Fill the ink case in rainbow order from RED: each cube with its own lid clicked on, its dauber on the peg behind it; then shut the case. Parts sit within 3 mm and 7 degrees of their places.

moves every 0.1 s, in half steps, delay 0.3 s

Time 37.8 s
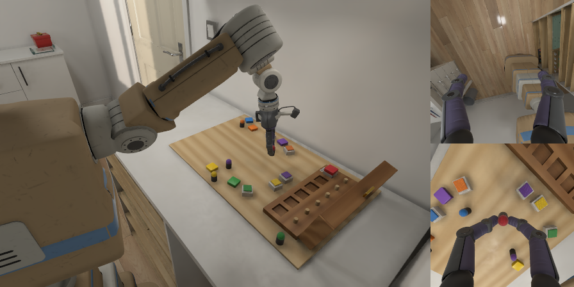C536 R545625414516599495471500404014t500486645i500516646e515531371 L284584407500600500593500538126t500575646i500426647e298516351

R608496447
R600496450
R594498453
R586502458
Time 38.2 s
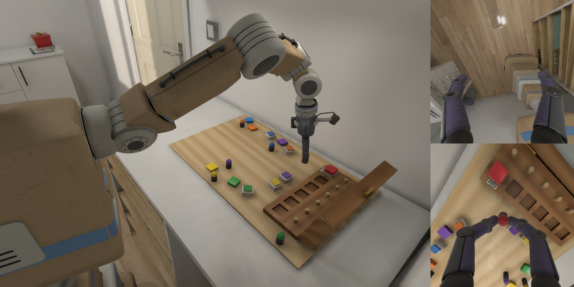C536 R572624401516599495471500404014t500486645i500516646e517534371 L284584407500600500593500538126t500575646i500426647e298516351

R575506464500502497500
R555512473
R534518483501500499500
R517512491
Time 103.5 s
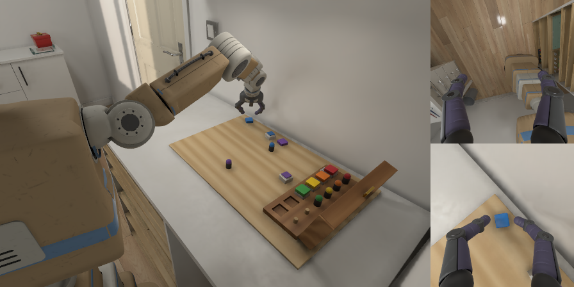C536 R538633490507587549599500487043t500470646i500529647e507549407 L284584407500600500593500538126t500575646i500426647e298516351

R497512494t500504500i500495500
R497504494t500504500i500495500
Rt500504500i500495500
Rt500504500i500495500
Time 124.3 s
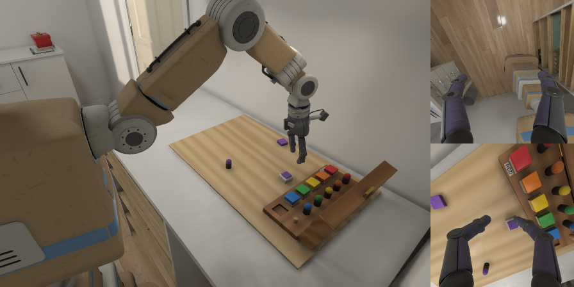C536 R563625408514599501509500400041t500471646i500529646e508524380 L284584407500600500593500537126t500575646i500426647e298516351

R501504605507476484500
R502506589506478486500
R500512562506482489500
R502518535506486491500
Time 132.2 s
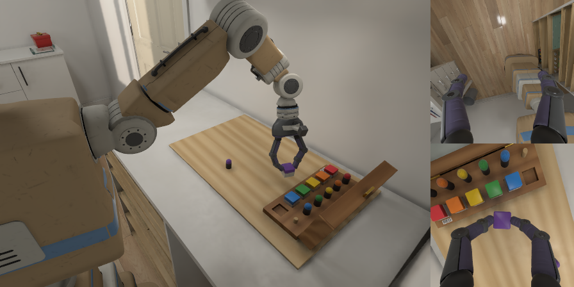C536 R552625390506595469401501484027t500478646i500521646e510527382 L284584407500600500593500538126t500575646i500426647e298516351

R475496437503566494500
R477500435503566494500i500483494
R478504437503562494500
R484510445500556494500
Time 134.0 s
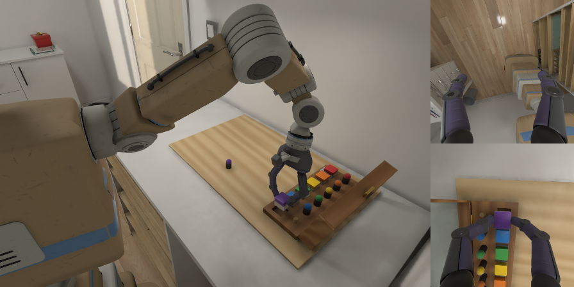C536 R542628363486597479441508580027t500479645i500522646e514529351 L284584407500600500593500538126t500575646i500426647e298516351

R490502499
R496502499503500508500
R503504497503500517500
R508508497503500520500t500513495i500481493
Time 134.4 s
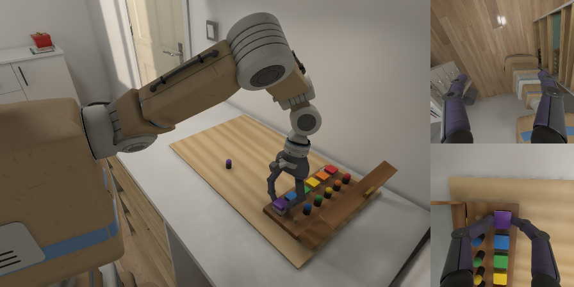C536 R542633363486597480442508581027t500479645i500522646e515531350 L284584407500600500593500538126t500575646i500426647e298516351

R508508497503500517500t500509497i500487496
R504504496501500510500t500503499i500496499
Rt500499500i500501500
Rt500497500i500503500
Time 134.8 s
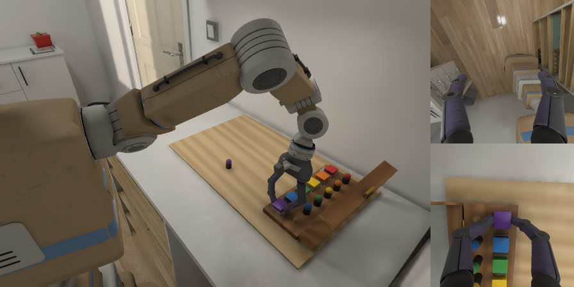C536 R542634363478596481441503581027t500478645i500522646e518534353 L284584407500600500593500538126t500575646i500426647e298516351

Rt500496500i500503500
hold
hold
R499496499t500499500i500501500
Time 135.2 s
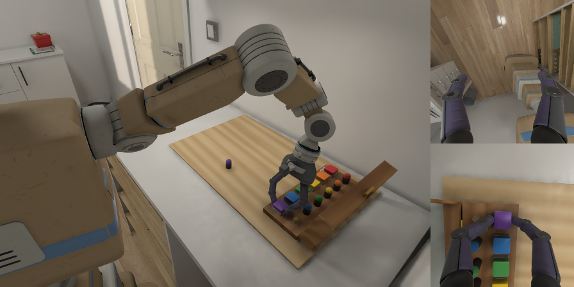C536 R542635363472594482441498581030t500477645i500524646e519536355 L284584407500600500593500538126t500575646i500426647e298516351

R499494499t500499500i500501500
R499482499500498500500i500501500
R497468500t500499500
R490462507500492500500
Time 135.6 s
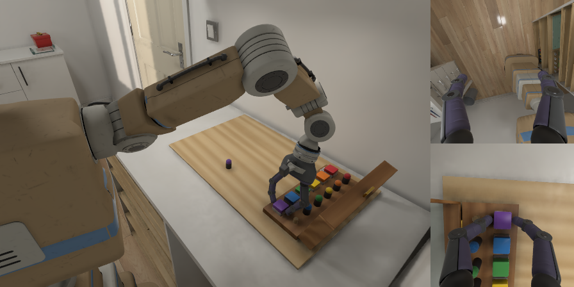C536 R542635363472594482441498581036t500474645i500526646e519536355 L284584407500600500593500538126t500575646i500426647e298516351

R482464521500486500500t500504501i500496500
R469474543500482500500t500505499i500491498
R459484561500478500500t500503500i500497500
R450492577500474500500t500507498i500490497
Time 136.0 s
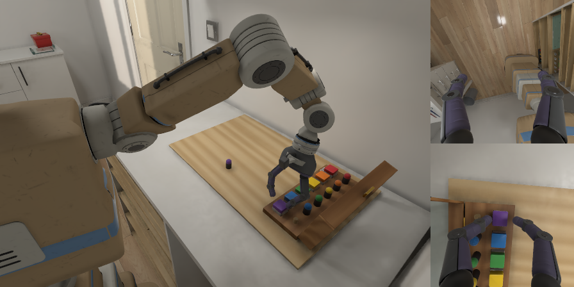C536 R541629365473594480438498578037t500473645i500527646e517532356 L284584407500600500593500538126t500575646i500426647e298516351

R440496590500470500500t500514496i500480493
R434496595500468500500t500499501i500502501
R436496597500470500500
R437500595500470500500
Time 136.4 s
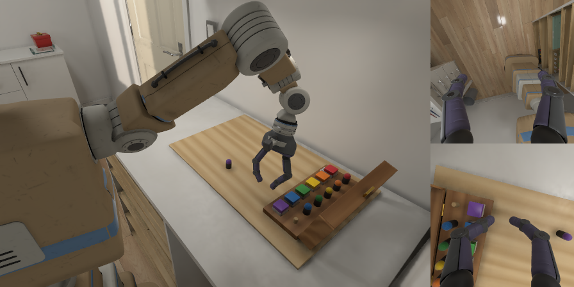C536 R532626380477594475425499566022t500480645i500518645e515528361 L284584407500600500593500538126t500575646i500426647e298516351

R440502590501470501500
R445502578501472501500
R454502567501476501500
R469510543501482501500
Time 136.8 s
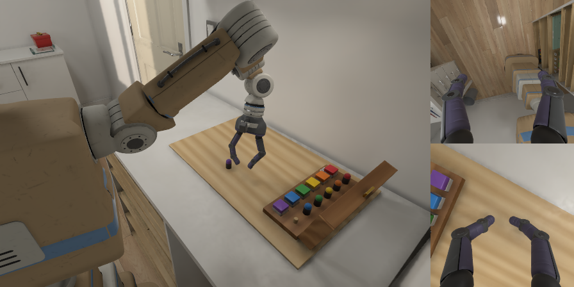C536 R519626400485594469411501546027t500478646i500521646e514530375 L284584407500600500593500538126t500575646i500426647e298516351

R482518521503486500500
R493512507
hold
hold
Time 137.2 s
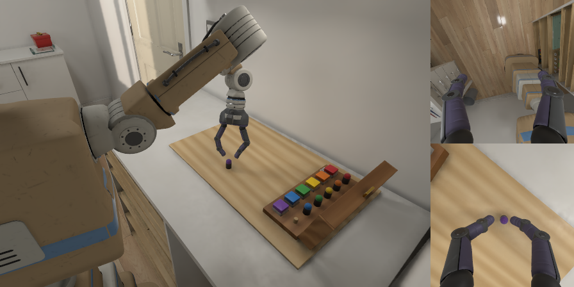C536 R511629413490594467405500531028t500477646i500522646e511533388 L284584407500600500593500537126t500575646i500426647e298516351

R499496499500500500500
hold
hold
R500512497
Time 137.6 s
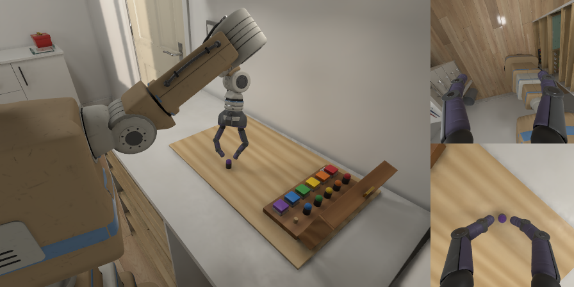C536 R510630414490594468404500529029t500477646i500522646e512534389 L284584407500600500593500538126t500575646i500426647e298516351

R500528497
R500532497
R500526497t500505500i500495500
R499518496500500500500
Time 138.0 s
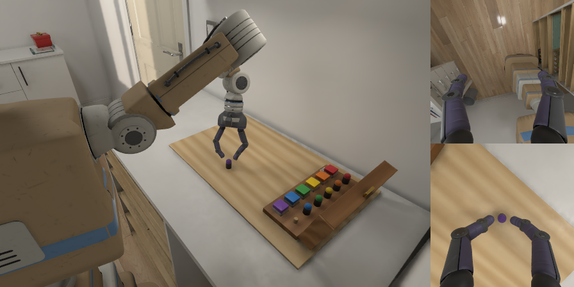C536 R510632414490594467404500529029t500477646i500522646e512535390 L284584407500600500593500538126t500575646i500426647e298516351

R497512497t500505500
Rt500505500i500495500
Rt500505500i500495500
Rt500501500i500499500
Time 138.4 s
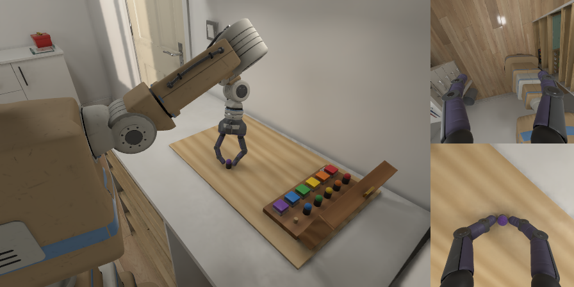C536 R510638414490594467404500529021t500481646i500518646e513539391 L284584407500600500593500538126t500575646i500426647e298516351

Rt500505497i500491496
Rt500511495i500483492
R500494497t500515493i500478490
R500482494
R503466491
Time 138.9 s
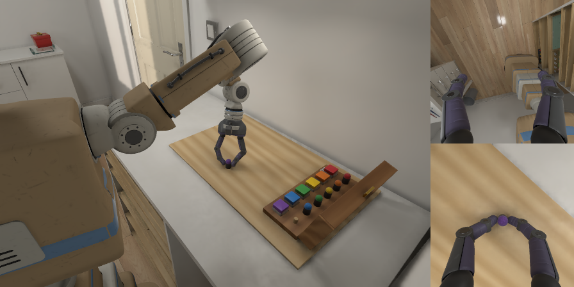C536 R510638414490594467404500529017t500484647i500517647e513540392 L284584407500600500593500538126t500575646i500426647e298516351

R513456476
R524454456
R539460435
R550466418
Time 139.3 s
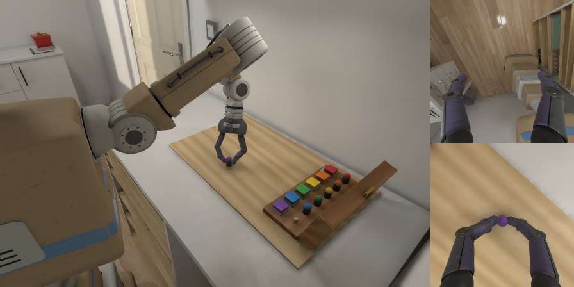C536 R511635414490594467404500529014t500485645i500515646e513538390 L284584407500600500593500537126t500575646i500426647e298516351

R557476408
R561484403
R561488403
R560488402
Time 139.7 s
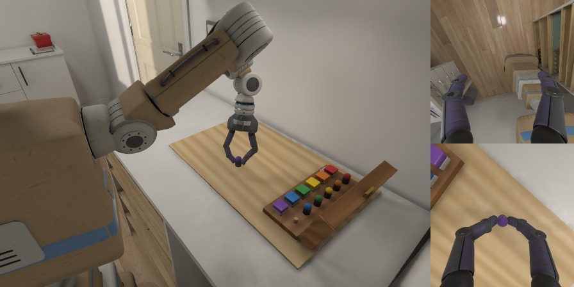C536 R517628404490594468404500529014t500485645i500515646e513530379 L284584407500600500593500538126t500575646i500426647e298516351

R559490406
R556492409
R550494418
R549496425
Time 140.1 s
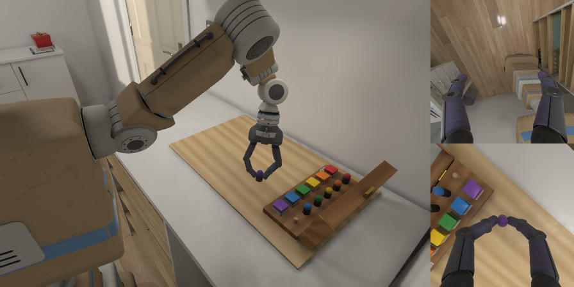C536 R532625381490594468404499529014t500485645i500515646e512525366 L284584407500600500593500538126t500575646i500426647e298516351

R543500433
R538504439
R527512456
R515518473
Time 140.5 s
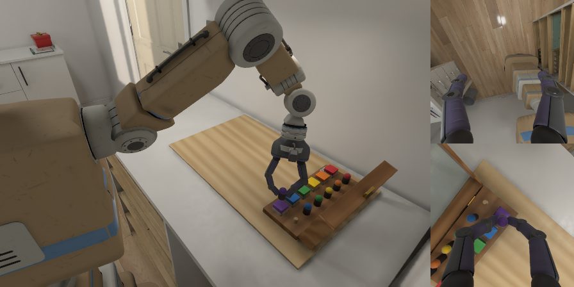C536 R543624363489594468404499529014t500485645i500515646e512525360 L284584407500600500593500538126t500575646i500426647e298516351

R507514487
hold
hold
hold
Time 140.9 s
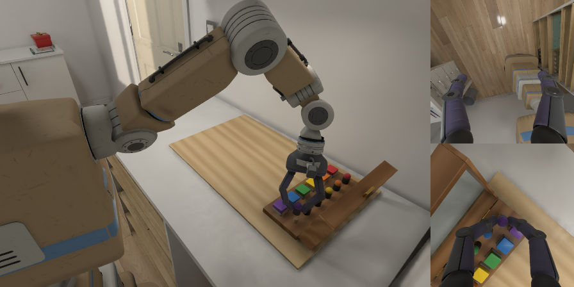C536 R550627354490594468404499529014t500485645i500515646e514527358 L284584407500600500593500538126t500575646i500426647e298516351

hold
hold
hold
R499498499
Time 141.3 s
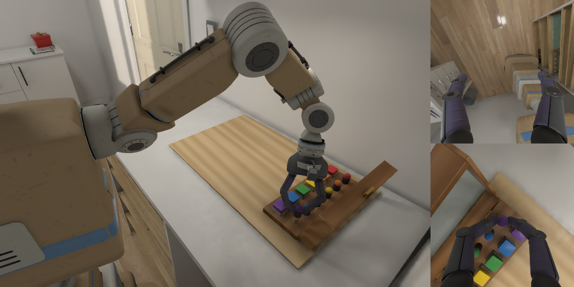C536 R550628353490594467404500529014t500485645i500515646e514528358 L284584407500600500593500538126t500575646i500426647e298516351

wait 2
R497506497
R496514496
R499516496
R500516497
R500514497
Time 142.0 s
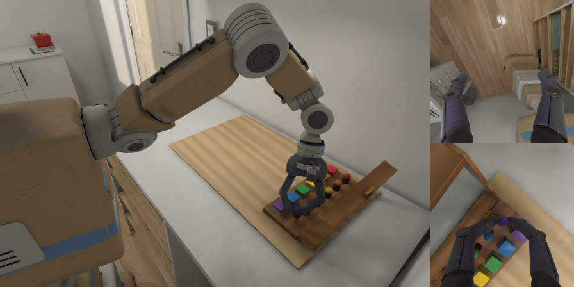C536 R550629353490594467404500529014t500485645i500515646e515528358 L284584407500600500593500538126t500575646i500426647e298516351

R499514499
R499510499
R499506496t500511496i500484494
Rt500504499i500495498
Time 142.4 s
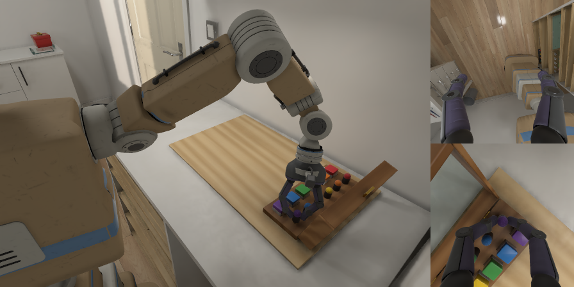C536 R550633353490594467404500529014t500485645i500515646e516531358 L284584407500600500593500538126t500575646i500426647e298516351

Rt500499500i500501500
Rt500497500i500503500
Rt500496500i500504500
hold
Rt500497500
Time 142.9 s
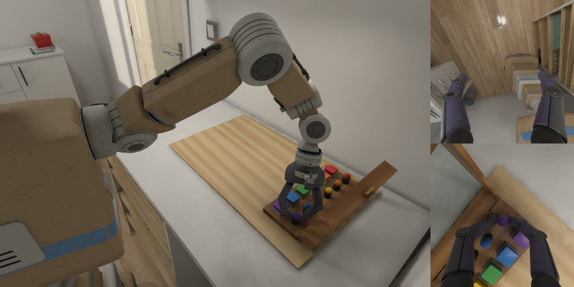C536 R550635353490594467404500529017t500484646i500517646e517532358 L284584407500600500593500538126t500575646i500426647e298516351

Ri500502500
R499496499t500498500
R499482499
R500466497500502500500
R500456497503508500500
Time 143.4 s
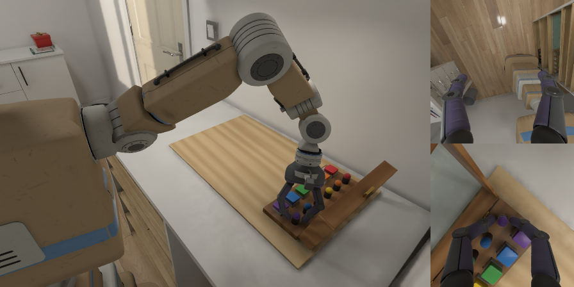C536 R550635353490594467404500529025t500479646i500521646e517532358 L284584407500600500593500538126t500575646i500426647e298516351

R501454501504518499500t500504500i500496500
R506450508504536499500
R511446517506552497500t500504500
R521448518507562496500t500504500i500496500
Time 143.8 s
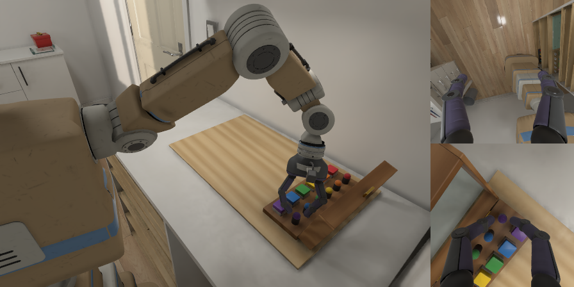C536 R550628353489594469406500533027t500478646i500521646e515529357 L284584407500600500593500538126t500575646i500426647e298516351

R528452514508568494500t500504500
R535456507508572491500t500504500i500496500
R538460501507572490500t500504500i500496500
R540462497507570490500t500504500
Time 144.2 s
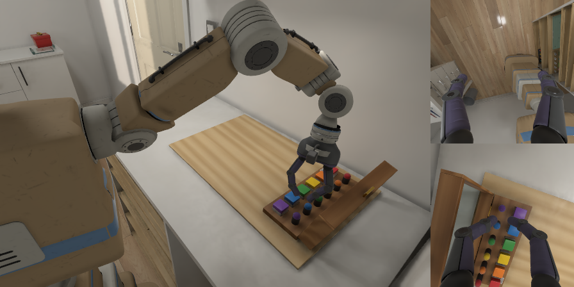C536 R553617357481596479426500567016t500484646i500517646e514527358 L284584407500600500593500538126t500575646i500426647e298516351

R541464495504572490500t500504500i500496500
R544466495503572489500t500504500i500496500
R547468495500570489500t500504500
R545468494500570489500t500504500i500496500
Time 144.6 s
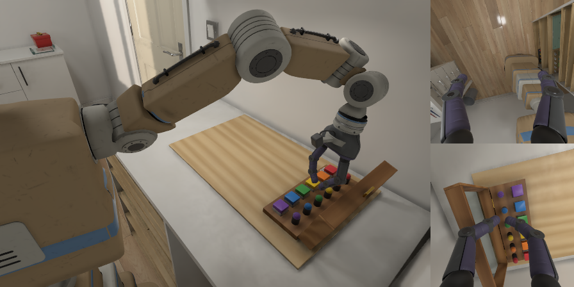C536 R562609358481598495471500596007t500489646i500513646e516531359 L284584407500600500593500538126t500575646i500426647e298516351

R544470493497570489500t500504500i500496500
R544472493497570489500i500496500
R544472493496570490500t500499500i500498500
R538478493494566492500t500504499i500494498
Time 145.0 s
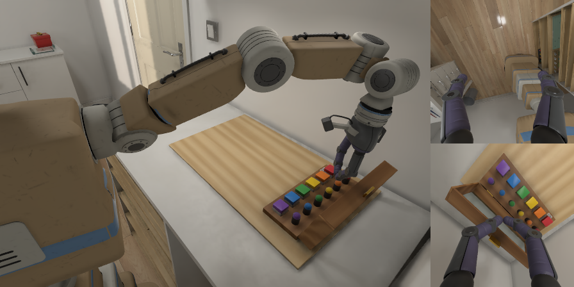C536 R572603358489599503524500597000t500493646i500509646e520537363 L284584407500600500593500538126t500575646i500426647e298516351

R532486493494558492500t500504498e506518503
R521498493496544493500t500510496i500488494
R511508494497532494500t500504499i500495498
R504506496497518497500t500504499
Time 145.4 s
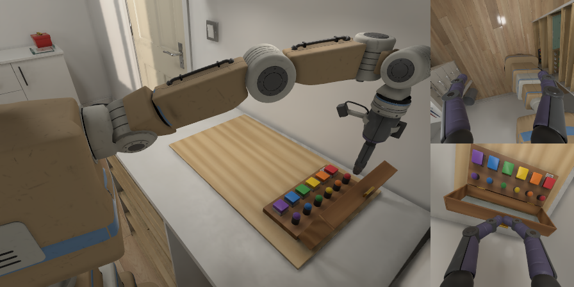C536 R580598357496600503564501577000t500493646i500508647e523544366 L284584407500600500593500538126t500575646i500426647e298516351

R500500497t500503498
hold
Rt500503498
Ri500495498
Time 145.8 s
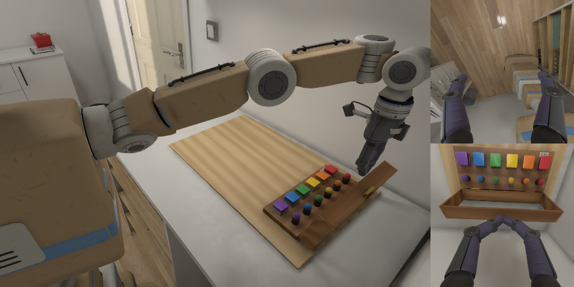C536 R584599357500600500581500559000t500495646i500508647e523547366 L284584407500600500593500538126t500575646i500426647e298517351

hold
R503498489497500497500
R511498477493500493500
R521502464487500490500i500496498e500498494
R529514453480500486500t500503499e501502493
R531530454481500485500
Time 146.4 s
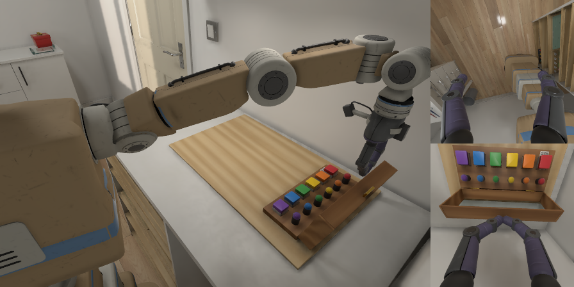C536 R584599356501600499581500559000t500494646i500507647e523547366 L284584407500600500593500538126t500575646i500426647e298517351

R524548464486500489500
R514556477491500494500
R504558490496500496500t500502498
R494548503
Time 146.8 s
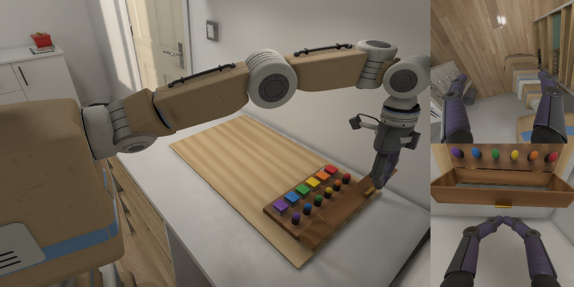C536 R590603347509599488581500559000t500494646i500508647e524547364 L284584407500600500593500538126t500575646i500426647e298517351

R485534516
R482512521
R479492521e496484501
R479480521e491468494
